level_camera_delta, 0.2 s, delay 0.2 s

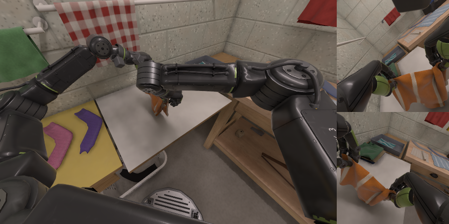R -9 342 377, -20 95 23, 81 2 59, 0, tips 15 44 122, 21 58 125, 4 58 124, -12 59 121, -27 56 109. L -87 287 492, 25 95 20, -79 32 -52, 0, tips 17 -43 122, 22 -58 125, 5 -59 124, -13 -54 121, -28 -55 110. Base. Head 12 48. Camera 498, 0 74 67, 100 0 0

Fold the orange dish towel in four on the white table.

R499497502504501502500t501503499i500495498m500500500r500500500l500500500 L501489500501500500499t501485494i498512496m500505498r500500500l500499500 B500500500
